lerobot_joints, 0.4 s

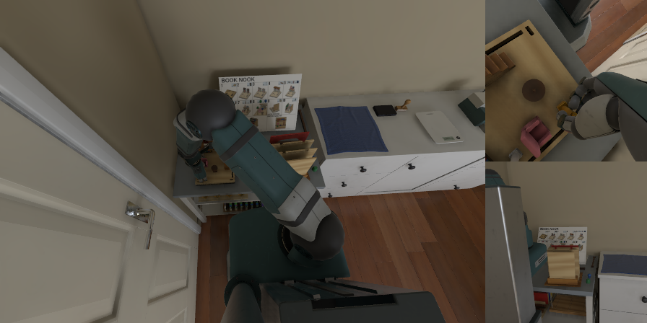R joints -46 54 101 23 -143, 432 344 830, 61 12 -78, -77 -12 -62, 0, tips 21 57 117, 22 68 95, 5 69 101. Torso joints 718. Base. Head -3 61. Camera 5 169 1651, 48 -3 -88, -6 -100 0
{"j1.pos": -46.4, "j2.pos": 54.1, "j3.pos": 101.0, "j4.pos": 22.9, "j5.pos": -143.2, "grip.pos": 0, "thumb_x.pos": 21.3, "thumb_y.pos": 57.2, "thumb_z.pos": 117.3, "index_x.pos": 22.5, "index_y.pos": 68.2, "index_z.pos": 95.3, "middle_x.pos": 4.6, "middle_y.pos": 68.5, "middle_z.pos": 101.4, "t1.pos": 718.0, "forward.pos": 0.0, "left.pos": 0.0, "turn_left.pos": 0.0, "pan.pos": -3.4, "tilt.pos": 61.4}

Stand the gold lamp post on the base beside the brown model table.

{"j1.pos": -46.4, "j2.pos": 54.6, "j3.pos": 100.8, "j4.pos": 22.7, "j5.pos": -143.2, "grip.pos": 0, "thumb_x.pos": 22.2, "thumb_y.pos": 64.6, "thumb_z.pos": 113.1, "index_x.pos": 22.2, "index_y.pos": 66.4, "index_z.pos": 95.7, "middle_x.pos": 4.6, "middle_y.pos": 68.4, "middle_z.pos": 101.4, "t1.pos": 718.0, "forward.pos": 0.0, "left.pos": 0.0, "turn_left.pos": 0.0, "pan.pos": -3.3, "tilt.pos": 61.4}
